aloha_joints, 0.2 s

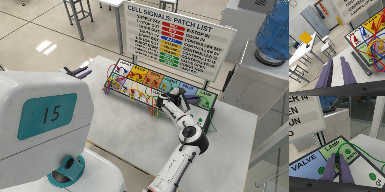R joints 96 12 -124 68 41 -74 -50, 734 -235 127, 73 -53 -43, -66 -70 -27, 11. L joints 89 85 -105 117 8 -31 -123, 591 411 179, 94 0 -34, -15 -89 -44, 23. Torso joints 342. Base. Camera 15 -272 981, 55 29 -79, 47 -88 0
[1.561, 1.490, -1.836, 2.035, 0.138, -0.547, -2.149, 0.18, 1.681, 0.211, -2.169, 1.183, 0.717, -1.293, -0.870, 0.09, 0.342, 0.000, 0.000, 0.000]

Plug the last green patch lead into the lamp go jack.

[1.564, 1.486, -1.835, 2.032, 0.147, -0.547, -2.156, 0.18, 1.684, 0.228, -2.157, 1.191, 0.737, -1.262, -0.893, 0.00, 0.341, 0.000, 0.000, 0.000]
